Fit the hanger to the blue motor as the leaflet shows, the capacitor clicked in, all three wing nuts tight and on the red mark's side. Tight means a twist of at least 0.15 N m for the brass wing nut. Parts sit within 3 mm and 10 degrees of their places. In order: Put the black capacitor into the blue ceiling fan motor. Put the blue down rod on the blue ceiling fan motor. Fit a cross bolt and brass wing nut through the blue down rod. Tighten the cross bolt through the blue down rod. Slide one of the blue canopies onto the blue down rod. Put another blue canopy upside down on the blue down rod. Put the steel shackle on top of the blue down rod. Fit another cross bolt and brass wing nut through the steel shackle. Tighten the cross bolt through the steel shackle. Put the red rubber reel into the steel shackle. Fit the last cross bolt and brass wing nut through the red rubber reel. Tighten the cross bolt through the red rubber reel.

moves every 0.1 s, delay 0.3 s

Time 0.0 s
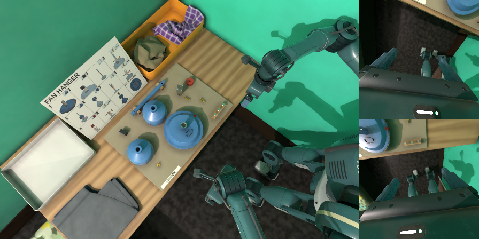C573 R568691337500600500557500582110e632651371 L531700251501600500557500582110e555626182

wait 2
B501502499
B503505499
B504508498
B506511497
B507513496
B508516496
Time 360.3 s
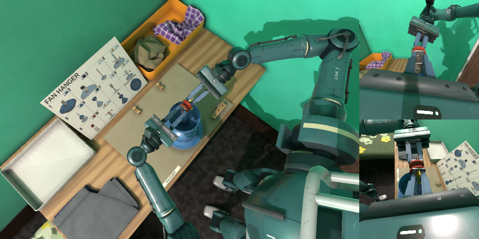C573 R505674321428550452432466565011e619639353 L501672313568500574573509433018e501687209

L500500501464500461500
L501501500464500461500
L501501500464500461500
L500500500464499461500
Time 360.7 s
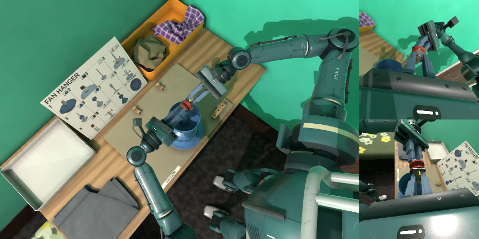C573 R505674320428550452432466565011e619639353 L501672313568500574558438447018e499686208

L500500501464499462500e493495495
L500500500464500461500
L500500500465500461500
L500500500465500461500
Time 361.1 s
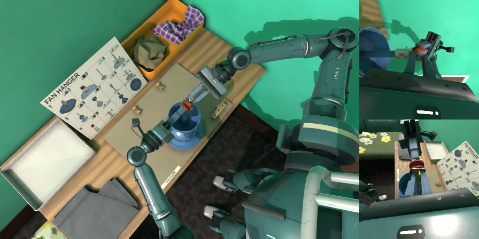C573 R505674320428550452432466565011e619639353 L501673313567500574510401491018e498685207

L500500501464500461500e493494496
L500500501464499461500
L500500500465499462500
L500500500476500474500
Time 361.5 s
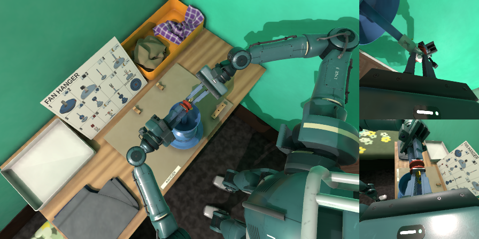C573 R505674320428550452432466565011e619639353 L501672313568499573457419539018e495683205

hold
L501500500498500498500
L501500500500500500482
hold
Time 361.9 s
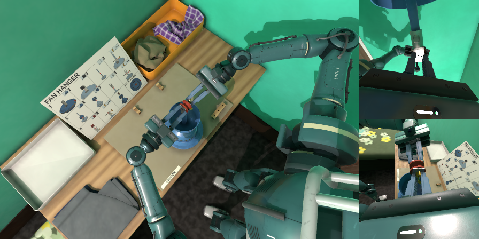C573 R505674320428550452432466565011e619639353 L501673313568500574431466564018e492681204

hold
hold
hold
hold
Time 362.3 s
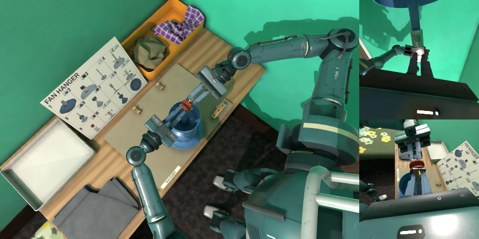C573 R506674320428550452432466565011e619639353 L501672313568500574430467564010e492681204

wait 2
L501500500515500516500
L501500500530500533500
L501500500537501540500e505504504
L501500500537501540500
L501500500538501541500
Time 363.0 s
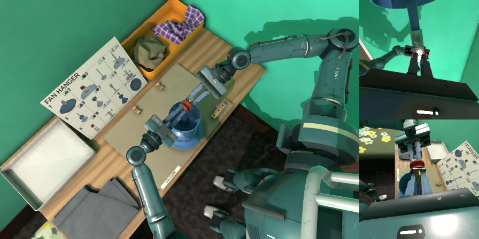C573 R506674320428550452432466565011e619639353 L501672313568500574431464563009e493682204

L501500500537501541500
L501500500537501541500
L501500500538501541500e505502503
L501500500538501541500
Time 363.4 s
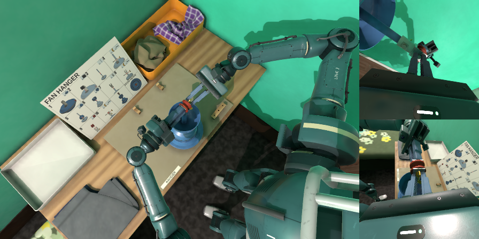C573 R505674320428550452432466565011e619639353 L501673313567500574469409528009e495684206

L501499500537501540500
L501499500538501541500
L501499500538501541500
L501499500538501541500
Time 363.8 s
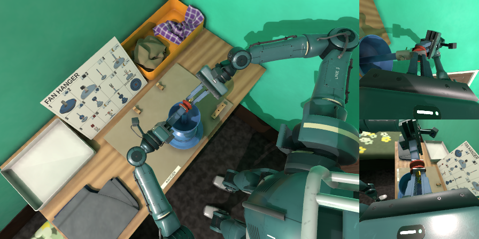C573 R506674320428550452432466565011e619638353 L501673313567500574533410470009e498685207

L501499500538501540500e503501502
L501499500538501541500
L501499500536501539500
L501499500523501525500
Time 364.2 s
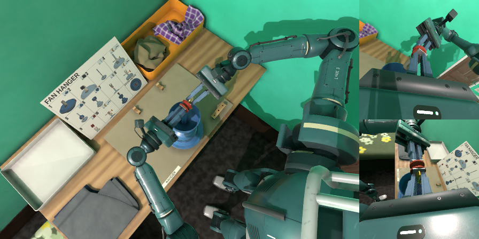C573 R506674320428550452432466565011e619638353 L501673313567500574570469436009e500687209

L501499500510501510500
hold
hold
hold
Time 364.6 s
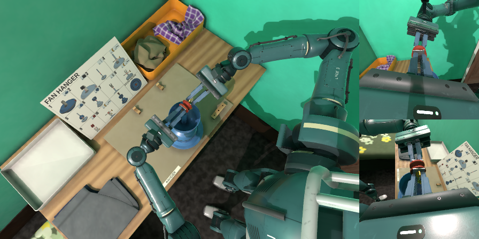C573 R506674320428550452432466565011e619638352 L501673313567500574569534437009e501687210

L502499500515501516500
L502499500530501533500
L502499500537501540500
L501499500535501538500
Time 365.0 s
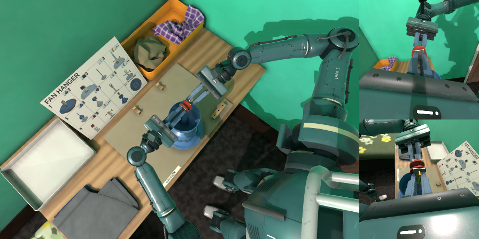C573 R506674320428550452432466565011e619638353 L500673313567500574569537437009e502687210

L502499500523501524500
L502499500510501510500
hold
hold
